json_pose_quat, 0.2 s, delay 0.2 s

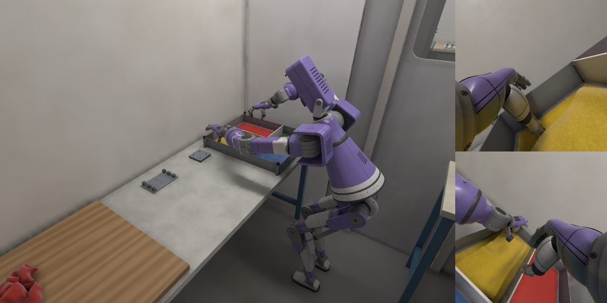R 538 -79 1003, 24 6 -97, 94 24 25, 49, tips 15 15 124, 21 79 125, 4 79 125, -12 80 121. L 800 23 853, 57 -13 -81, -79 18 -58, 96, tips 15 12 123, 21 -106 124, 4 -106 126, -13 -107 122. Base. Camera -308 1306 1760, 52 -67 -52, -80 -60 -2
{"right": {"position": [0.538, -0.079, 1.003], "rotation": [0.075, 0.609, 0.783, 0.099], "gripper": 0.049, "thumb": [0.015, 0.015, 0.124], "index": [0.021, 0.079, 0.125], "middle": [0.004, 0.079, 0.125], "ring": [-0.012, 0.080, 0.121]}, "left": {"position": [0.800, 0.023, 0.853], "rotation": [0.191, -0.595, 0.743, -0.240], "gripper": 0.096, "thumb": [0.015, 0.012, 0.123], "index": [0.021, -0.106, 0.124], "middle": [0.004, -0.106, 0.126], "ring": [-0.013, -0.107, 0.122]}, "base": [0.000, 0.000, 0.000]}

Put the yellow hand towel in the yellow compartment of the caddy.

{"right": {"position": [0.539, -0.079, 1.003]}, "left": {"position": [0.795, 0.030, 0.850], "rotation": [0.194, -0.594, 0.742, -0.242], "thumb": [0.015, 0.013, 0.123], "index": [0.022, -0.106, 0.124]}}
